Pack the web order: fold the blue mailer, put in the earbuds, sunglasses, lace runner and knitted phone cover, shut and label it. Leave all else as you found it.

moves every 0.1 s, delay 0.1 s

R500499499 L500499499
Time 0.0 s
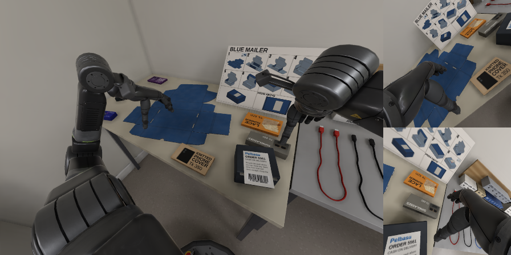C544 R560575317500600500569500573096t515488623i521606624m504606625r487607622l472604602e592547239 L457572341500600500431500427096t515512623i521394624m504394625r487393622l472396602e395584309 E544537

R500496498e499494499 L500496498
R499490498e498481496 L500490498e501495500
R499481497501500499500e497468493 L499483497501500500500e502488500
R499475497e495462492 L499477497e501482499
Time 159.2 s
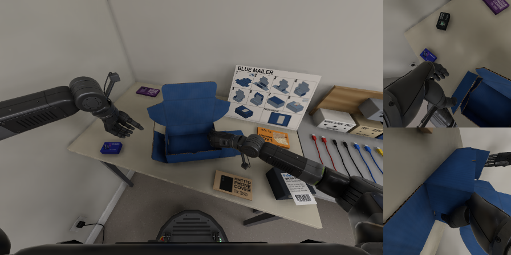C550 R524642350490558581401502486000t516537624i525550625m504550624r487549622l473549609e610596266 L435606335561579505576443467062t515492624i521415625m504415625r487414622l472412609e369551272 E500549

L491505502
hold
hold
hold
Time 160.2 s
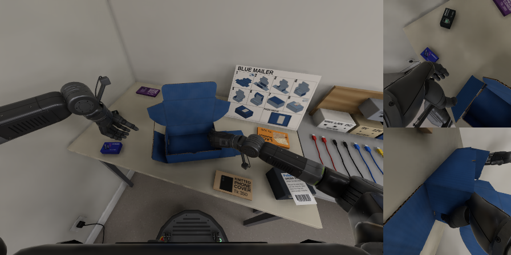C550 R524642350490558581401502486000t516537624i525550625m504550624r487549622l473549609e610596266 L431609336564576507574440470062t515492624i521415625m504415625r487414622l472412609e366553267 E500549

Rl501498499
hold
L501511501
L501532502
L500549502
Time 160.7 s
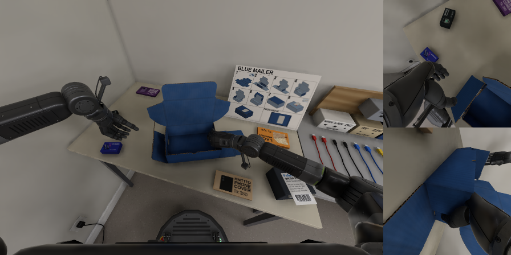C550 R524642350490558581401502486000t516537624i525550625m504550624r487549622l473548609e610596266 L431610336564576507574440470062t515492624i521415625m504415625r487414622l472412609e366553267 E500549

L500555502
L506548503500500498500e506515508
L516537504499501494500e508511512
L526523506498502490500e509511513
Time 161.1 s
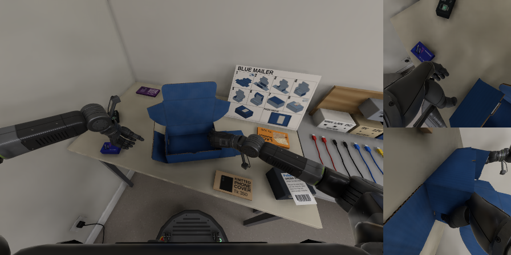C550 R524642350490558581401502486000t516537624i525550625m504550624r487549622l473548609e610596266 L432630336565576506574439470062t515492624i521415625m504415625r487414622l472412609e368560269 E500549

L531510506498503488500
L534500506498503487500
L535495506498503486500
L534491505498503488500
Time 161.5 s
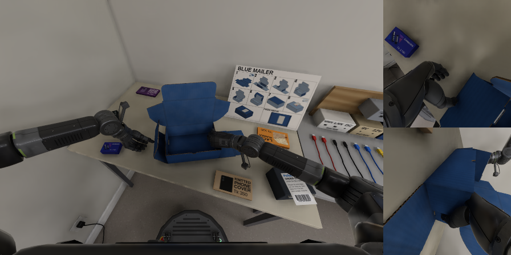C550 R524642350490558581401502486000t516537624i525550625m504550624r487549622l473548609e610596266 L443636338576564502562428469063t515492624i521415625m504415625r487414622l472412609e371564274 E500549

L533486505498503492500
L532484505499501497500
L531485504501499503500e515493521
L527490502502498509500e517491523
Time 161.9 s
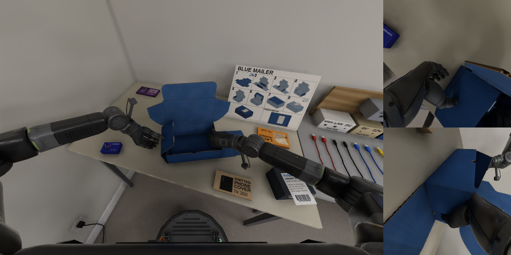C550 R524642350490558581401502486000t516537624i525550625m504550624r487549622l473548609e610596266 L457631340584554497551420469063t515492624i521415625m504415625r487414622l472412609e376566280 E500549

L519496501502497514500
L513501500503495517500
L510503500504495518500
L509504500503494519500
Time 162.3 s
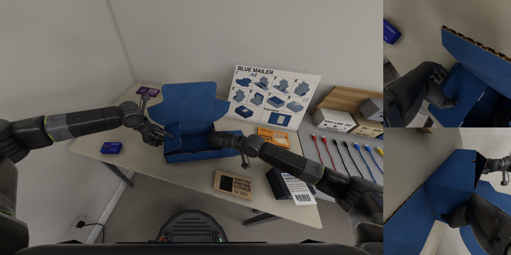C550 R524641350490558581401502486000t516537624i525550625m504550624r487549622l473548609e610596266 L465629341573568503565431470063t515492624i521415625m504415625r487414622l472412609e383563289 E500549

L508506500503494518500
L508507499503493518500
L507509499503492518500
L506510500502492517500t499500500
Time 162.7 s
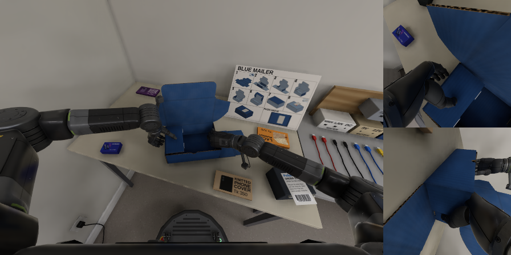C550 R524641350490558581401502486000t516537624i525550625m504550624r487549622l473548609e609596266 L467632341553584512583451473063t515492624i521415625m504415625r487414622l472412609e393562298 E500549

L505512499500491516500
L502513497498491513500e530503514
L497514495496492509500t500499500
L492516496496494505500
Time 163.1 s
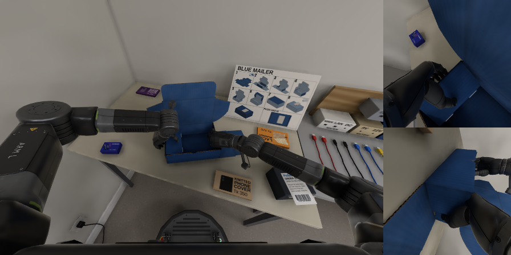C550 R524641350490558581401502486000t516537624i525550625m504550624r487549622l473548609e609596266 L468637340532593518594471484063t515493624i521415625m504415625r487414622l472412609e406563305 E500549

L490519496497497503500t500498500
L490517497
L491510499
L493504500t499497501
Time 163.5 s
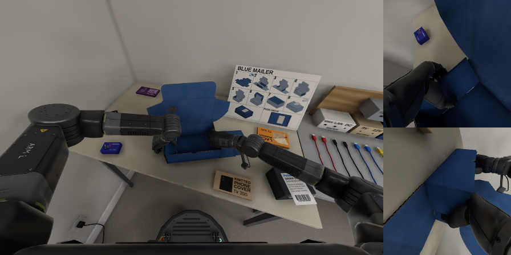C550 R524642350490558581401502486000t516537624i525550625m504550624r487549622l473548609e609596266 L464643339527595516596475490064t515493624i521415625m504415625r487414622l472412609e407566305 E500549

L496501500
hold
Lt499496500
hold
